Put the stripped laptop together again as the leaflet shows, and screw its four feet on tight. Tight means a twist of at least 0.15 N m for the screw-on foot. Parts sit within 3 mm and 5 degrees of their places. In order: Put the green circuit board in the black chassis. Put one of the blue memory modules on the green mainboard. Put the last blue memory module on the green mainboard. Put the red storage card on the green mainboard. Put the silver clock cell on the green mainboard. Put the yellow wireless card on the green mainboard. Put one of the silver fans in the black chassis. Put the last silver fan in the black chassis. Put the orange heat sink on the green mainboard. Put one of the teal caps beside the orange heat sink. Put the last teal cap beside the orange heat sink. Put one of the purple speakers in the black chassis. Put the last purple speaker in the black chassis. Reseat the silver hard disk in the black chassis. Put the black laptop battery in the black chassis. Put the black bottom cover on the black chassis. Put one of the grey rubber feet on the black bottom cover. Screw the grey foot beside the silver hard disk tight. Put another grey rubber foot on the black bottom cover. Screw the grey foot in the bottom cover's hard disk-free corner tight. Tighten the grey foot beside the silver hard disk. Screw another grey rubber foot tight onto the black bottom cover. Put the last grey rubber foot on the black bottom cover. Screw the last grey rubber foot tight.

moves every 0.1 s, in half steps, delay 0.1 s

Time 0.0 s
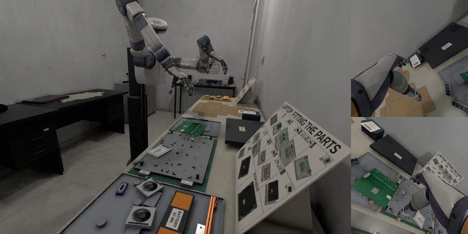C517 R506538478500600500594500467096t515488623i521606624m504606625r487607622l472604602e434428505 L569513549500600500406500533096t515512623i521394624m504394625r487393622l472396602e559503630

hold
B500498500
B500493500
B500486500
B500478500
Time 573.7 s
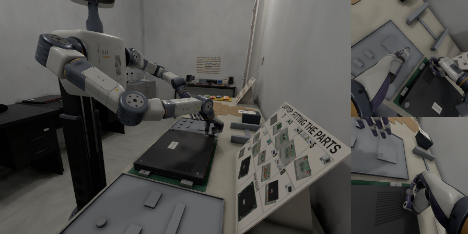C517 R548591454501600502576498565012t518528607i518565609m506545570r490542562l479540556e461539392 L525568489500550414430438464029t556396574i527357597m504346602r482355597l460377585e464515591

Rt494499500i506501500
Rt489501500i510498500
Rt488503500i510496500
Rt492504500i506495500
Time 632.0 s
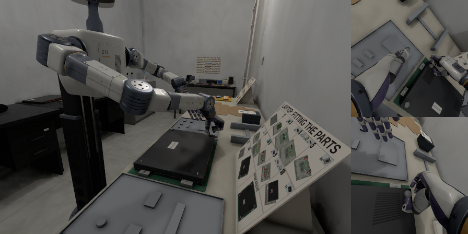C517 R548589455501600501570499572019t517523607i517571608m506543574r490540566l479539559e466528389 L525568489500550414430438464029t556396574i527357597m504346602r482355597l460377585e464514591

R501500498500492500500
hold
hold
hold
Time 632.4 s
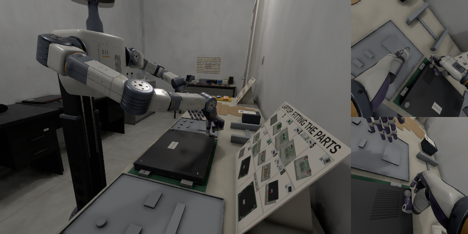C517 R548589454501600501566498575020t517523607i517571607m506543574r490540566l479539559e466528390 L525568489500550414430438464029t556396574i527357597m504346602r482355597l460377585e464514591

hold
R498502499t500502500i500499500
R498504499t500505499i500496499m500500498r500500498l500500499
R500506497t500502500i500499500m500500499r501500500l500499500
R500506497t500504499i500496499m500500498r500500498l500500499
R500506500t500499500i500499500m500500501r500500501l500500501
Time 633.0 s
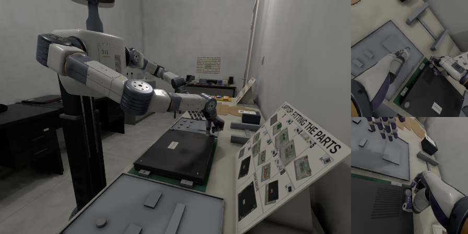C517 R548590454501600501566499575015t517526606i517569607m506543573r490540565l478539559e465529389 L525568489500550414430438464029t556396574i527357597m504346602r482355597l460377585e464514591

R502506501t500503499i501495499m500500499r500500498l501500499
Rt500499500i500501501m500500502r500500501l501500501
R502502501m500500501
R500502500t500498501l500500501
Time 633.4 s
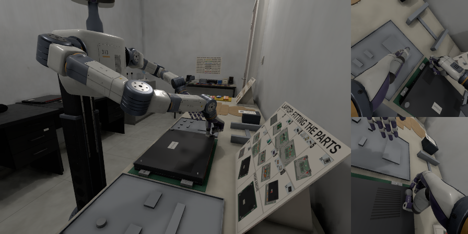C517 R548591454501600501566499575014t517527606i517568607m506543574r490540565l479539559e465529390 L525568489500550414430438464029t556396574i527357597m504346602r482355597l460377585e464514591

R500504500
R498504499
hold
R500502500
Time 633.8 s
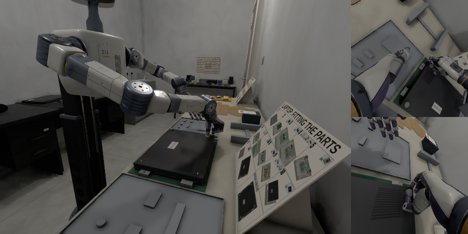C517 R548591454501600501566499575015t517526607i517568608m506543574r490540566l479539560e465530390 L525568489500550414430438464029t556396574i527357597m504346602r482355597l460377585e464514591

R500504500
R499504502
R500502500
R500502500
hold
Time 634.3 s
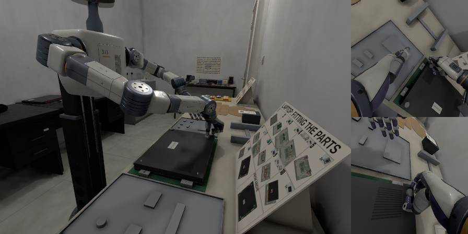C517 R548592454501600501566498575015t517526606i517568608m506543574r490540566l479539560e465530390 L525568489500550414430438464029t556396574i527357597m504346602r482355597l460377585e464514591

hold
Rt500505500i500495500
hold
Ri501495500
R502500501t500498500i500495500
Rt500500499i500498499
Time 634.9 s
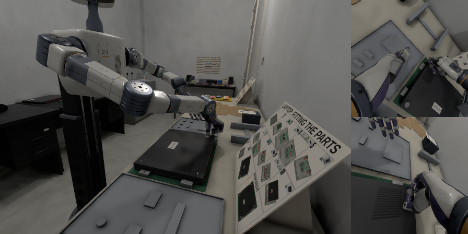C517 R548592454501600501566499575010t517529607i518564608m506543574r490540566l479539560e465530390 L524568489500550414430438464029t556396574i527357597m504346602r482355597l460377585e464514591

Rt501505497i501495497m500500498r500500498l500500498
Rt501510496i501493496m500500497r500500497
R501500498500502500500t501510496i502492496m500500497l501500497
R503500500500508500500t501511496i502489496m500500497r500500497e504492495
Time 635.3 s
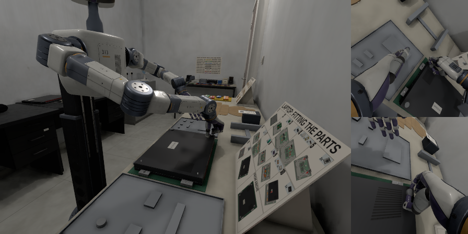C517 R548592454501600501566499575009t517529606i518563607m506543572r490540564l479539558e465530390 L525568489500550414430438464029t556396574i527357597m504346602r482355597l460377585e464514591

R503500500500512500500m500500497r500500497l501501497
R503500500500512500500m500500497
R503502500500512500500m500500497r500500497l500500498
R503502500500512500500m500500497l500500498
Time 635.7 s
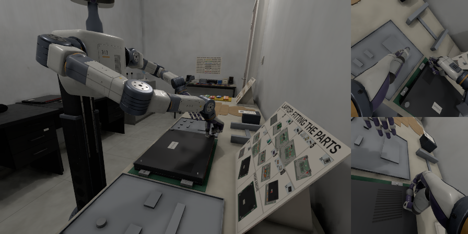C517 R548592454501600501571499570009t516529607i518562608m506543568r490540561l479540555e465529389 L524568489500550414430438464029t556396574i527357597m504346602r482355597l460377585e464514591

R503502500500512500500
Ri501489494m500500497r500501498l500501498
R504502498500506500500
R504502498500506500500
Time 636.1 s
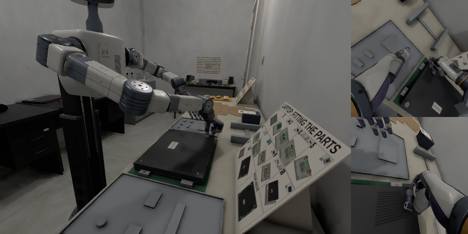C517 R548592454501600501575498566009t515529607i518563608m506544564r490541558l479540552e465529388 L524568489500550414430438464029t556396574i527357597m504346602r482355597l460377585e464514591

R504502498500506500500t505511494i502489494m500501499r500501499l500501499
R504502498500506500500
R504502498500506500500
R502502501500498500500r499501499
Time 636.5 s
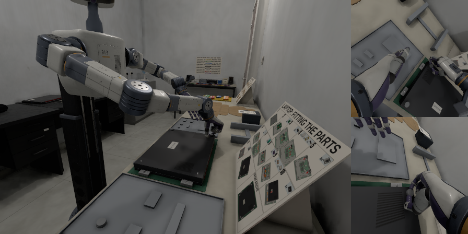C517 R548592454501600501577498563009t515529607i518563608m506544563r490542557l478541551e465529388 L524568489500550414430438464029t556396574i527357597m504346602r482355597l460377585e464514591

hold
hold
hold
hold
R500502500500504500500
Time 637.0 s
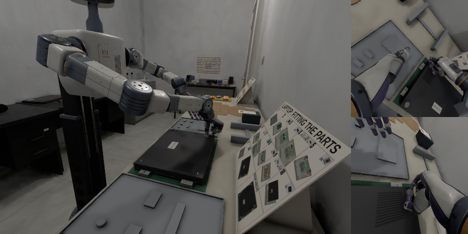C517 R548592454501600501576498565009t515529607i518563608m506544563r490542556l478542551e465529388 L524568489500550414430438464029t556396574i527357597m504346602r482355597l460377585e464514591

R500500500500508500500
R500500500500510500500
R501500498500508500500
R501500498500508500500
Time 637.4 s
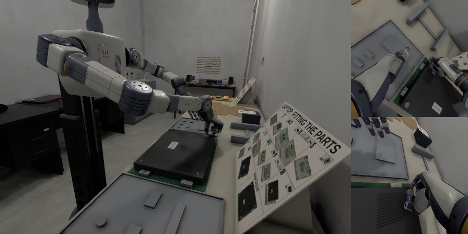C517 R547592454501600501579498561009t515529607i518563608m506544563r490542556l478542551e465529388 L525568489500550414430438464029t556396574i527357597m504346602r482355597l460377585e464514591

R503500500500508500500
R503500500500508500500
hold
R501500498500504500500
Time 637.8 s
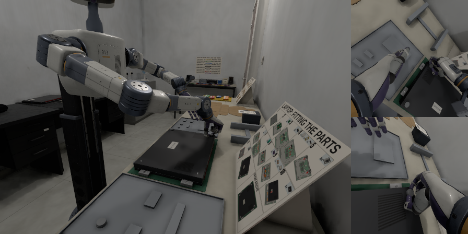C517 R547592454501600501582498558009t515529607i518563608m506544563r490542556l478542551e465529388 L524568489500550414430438464029t556396574i527357597m504346602r482355597l460377585e464514591

R501500498500504500500
hold
R503500500500504500500t506511494i502489494m500501500
hold
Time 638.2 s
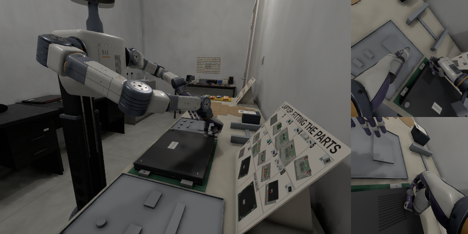C517 R547592454501600501582498557010t515529607i518563608m506545563r490542556l478542551e465529388 L525568489500550414430438464029t556396574i527357597m504346602r482355597l460377585e464514591

R503502500500504500500
hold
R503502500500504500500
R503502500500506500500
